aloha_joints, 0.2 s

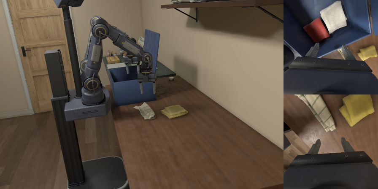R joints -6 17 -15 110 -20 52 -60, 406 -287 190, 0 0 -100, 90 -44 0, 70. L joints -30 23 0 108 -20 61 96, 382 69 237, 0 0 -100, 82 -58 0, 77. Torso joints 546. Base. Camera 72 -1767 711, 18 93 -33, 97 -22 -8
[-0.517, 0.399, -0.002, 1.882, -0.353, 1.065, 1.674, 0.70, -0.100, 0.294, -0.257, 1.919, -0.345, 0.913, -1.054, 0.63, 0.546, 0.000, 0.000, 0.000]

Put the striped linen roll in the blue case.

[-0.579, 0.454, -0.019, 1.830, -0.331, 1.074, 1.856, 0.73, -0.076, 0.315, -0.243, 1.925, -0.351, 0.885, -1.139, 0.63, 0.546, 0.000, 0.000, 0.000]
